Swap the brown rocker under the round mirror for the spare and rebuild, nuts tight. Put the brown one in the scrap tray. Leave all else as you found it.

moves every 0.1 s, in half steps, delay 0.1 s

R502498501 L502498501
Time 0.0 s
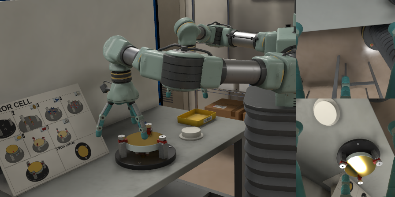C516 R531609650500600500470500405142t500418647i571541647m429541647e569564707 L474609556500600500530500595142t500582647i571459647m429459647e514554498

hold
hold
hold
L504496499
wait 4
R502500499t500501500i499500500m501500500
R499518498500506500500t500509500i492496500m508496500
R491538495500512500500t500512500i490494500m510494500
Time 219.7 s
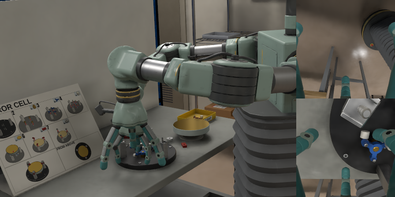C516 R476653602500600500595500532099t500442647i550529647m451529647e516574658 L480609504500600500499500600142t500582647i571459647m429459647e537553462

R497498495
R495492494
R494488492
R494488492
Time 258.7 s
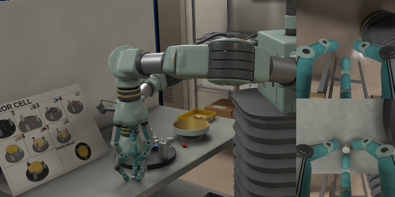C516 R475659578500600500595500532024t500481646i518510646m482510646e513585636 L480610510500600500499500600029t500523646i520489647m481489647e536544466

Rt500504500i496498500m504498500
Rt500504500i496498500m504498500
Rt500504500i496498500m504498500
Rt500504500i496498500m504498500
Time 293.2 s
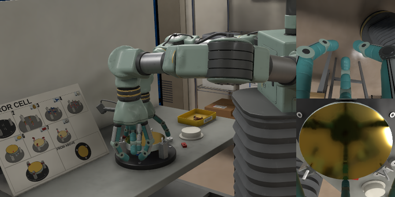C516 R486644623500600500521500598142t500407640i580547640m420546640e525568679 L480610510500600500499500600029t500523646i520489647m481489647e536544466

R503430503
R501426502
R501442502
hold
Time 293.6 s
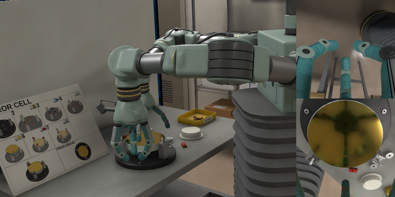C516 R486633623500600500521500598142t500407640i580547640m420546640e526562680 L480610510500600500499500600029t500523646i520489647m481489647e536543466

hold
hold
hold
hold
hold
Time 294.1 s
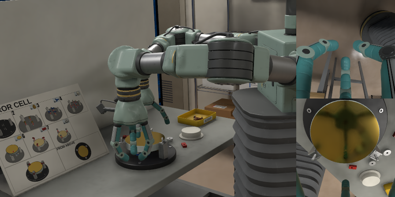C516 R486632623500600500521500598142t500407640i580547640m420546640e526561680 L480610510500600500499500600029t500523646i520489647m481489647e536544466

hold
Rt500502501i499499501m501499501
Rt500505503i496497503m504498503
Rt500509505i493496505m507496505
Rt500509506i492495506m508496506
hold
Rt500503502m504498503
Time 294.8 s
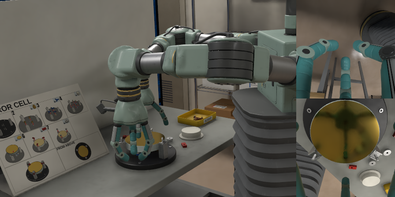C516 R486632623500600500521500598142t500416646i574542645m426543645e526561680 L480610510500600500499500600029t500523646i520489647m481489647e536544466

hold
hold
R520496510500524500500t500504500i496498500m504497500
R544494521500550500500t500512500i489494500m511494500
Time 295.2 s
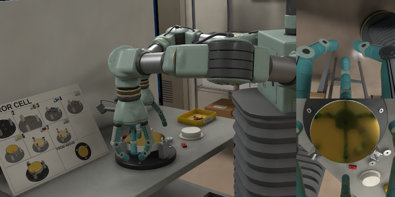C516 R486632623500600500523500597142t500419647i570540647m430541647e527561680 L480610510500600500499500600029t500523646i520489647m481489647e536544466

R579496538500580500500
R609498553500598500500t500509499i491495499m509495499
R635500565500610500500t500506499i491495499m509495499
R649504569500614500500t500506500i491495500m509494500
